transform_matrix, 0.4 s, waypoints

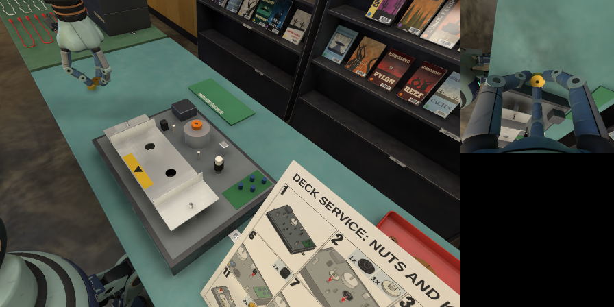R 293 346 928, 0 0 -100, 98 -17 0, 21, tips 0 -19 146, 16 9 145, -16 9 145. Base. Camera 138 -286 1295, 49 45 -75, 72 -69 6
matrix: 0.173 0.985 0.000 0.293 0.985 -0.173 0.002 0.346 0.002 0.000 -1.000 0.928; gripper: 0.021; thumb: 0.000 -0.019 0.146; index: 0.016 0.009 0.145; middle: -0.016 0.009 0.145
base: 0.000 0.000 0.000

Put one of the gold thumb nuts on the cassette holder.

matrix: 0.173 0.985 -0.002 0.289 0.985 -0.173 -0.002 0.294 -0.002 -0.002 -1.000 0.949; gripper: 0.007; thumb: 0.000 -0.016 0.144; index: 0.011 0.006 0.143; middle: -0.011 0.006 0.143
